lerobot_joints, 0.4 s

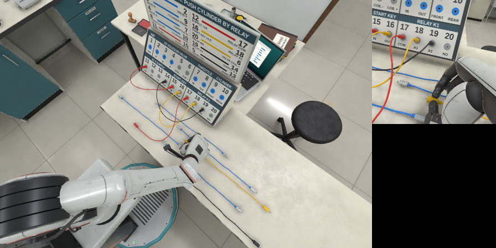R joints 34 16 128 61 42 -90, 529 -109 27, -2 44 -90, 99 -11 -7, 0, tips 25 53 154, 26 81 156, 9 64 89, -14 61 80, -32 59 72. Torso joints 474. Base. Camera 381 -278 892, 24 26 -93, 64 -76 -5
{"j1.pos": 33.9, "j2.pos": 16.1, "j3.pos": 128.2, "j4.pos": 61.1, "j5.pos": 42.3, "j6.pos": -89.9, "grip.pos": 0, "thumb_x.pos": 24.6, "thumb_y.pos": 52.9, "thumb_z.pos": 154.3, "index_x.pos": 25.9, "index_y.pos": 80.9, "index_z.pos": 156.2, "middle_x.pos": 9.2, "middle_y.pos": 64.2, "middle_z.pos": 88.5, "ring_x.pos": -14.1, "ring_y.pos": 61.3, "ring_z.pos": 79.6, "little_x.pos": -31.5, "little_y.pos": 59.4, "little_z.pos": 71.9, "t1.pos": 474.1, "forward.pos": 0.0, "left.pos": 0.0, "turn_left.pos": 0.0}

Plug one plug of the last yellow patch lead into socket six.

{"j1.pos": 29.4, "j2.pos": 8.3, "j3.pos": 129.3, "j4.pos": 47.1, "j5.pos": 37.9, "j6.pos": -67.5, "grip.pos": 0, "thumb_x.pos": 25.6, "thumb_y.pos": 64.0, "thumb_z.pos": 149.2, "index_x.pos": 27.8, "index_y.pos": 70.8, "index_z.pos": 151.1, "middle_x.pos": 9.1, "middle_y.pos": 64.2, "middle_z.pos": 88.4, "ring_x.pos": -14.3, "ring_y.pos": 61.5, "ring_z.pos": 79.5, "little_x.pos": -31.1, "little_y.pos": 59.4, "little_z.pos": 71.7, "t1.pos": 474.1, "forward.pos": 0.0, "left.pos": 0.0, "turn_left.pos": 0.0}
